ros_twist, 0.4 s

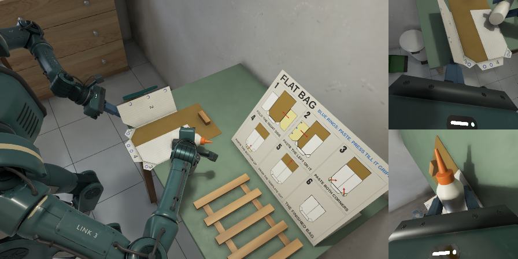R 528 -101 36, 44 64 -64, -36 -53 -77, 45. L 360 111 53, 64 -29 -71, -41 -91 0, 0. Base. Camera 239 -613 837, 32 53 -79, 86 -51 1

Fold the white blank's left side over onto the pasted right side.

right_twist: {linear: {x: 0.000, y: 0.000, z: 0.000}, angular: {x: 0.00, y: 0.00, z: 0.00}}
right_gripper: {position: 0.035}
left_twist: {linear: {x: 0.039, y: -0.160, z: 0.044}, angular: {x: 0.09, y: 0.23, z: 0.00}}
left_gripper: {position: 0.000}
cmd_vel: {linear: {x: 0.000, y: 0.000}, angular: {z: 0.000}}
